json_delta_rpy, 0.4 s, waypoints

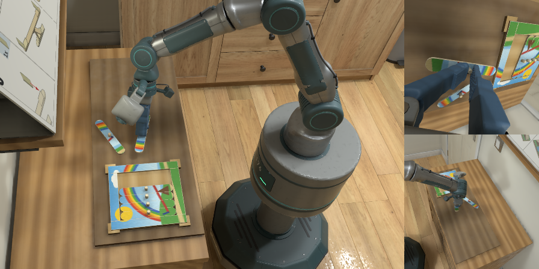R 576 -99 55, 15 31 -94, 40 85 35, 8. Camera 800 729 1143, -29 -55 -78, -94 34 10

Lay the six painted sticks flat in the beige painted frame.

{"arm": {"position": {"x": 11.5, "y": 49.5, "z": 18.4}, "rotation": {"roll": 0.4, "pitch": 0.1, "yaw": -26.8}}}
